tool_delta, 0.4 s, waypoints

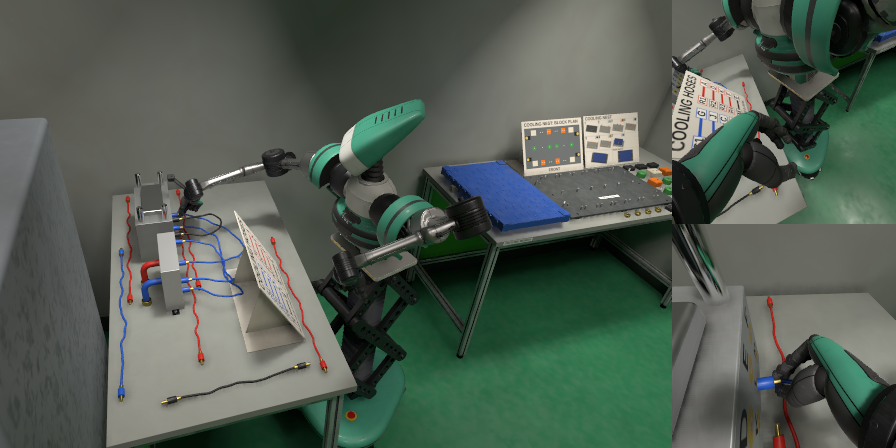R -559 1182 1757, -48 87 -5, 15 13 98, 3, tips 11 32 124, 24 48 125, 7 52 126, -10 43 56, -22 42 51. L 146 950 1059, 40 92 3, 26 -9 -96, 29, tips 15 -25 124, 24 -69 125, 7 -68 125, -10 -40 66, -21 -39 60. Base. Camera 2093, 4 56 83, 100 -8 0

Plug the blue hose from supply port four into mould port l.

R500497503501500500497t506517495i498493497m499490495r500500500l501500501 L497500499500500500501t500500500i500500500m500499500r500500500l500499499 B500500500
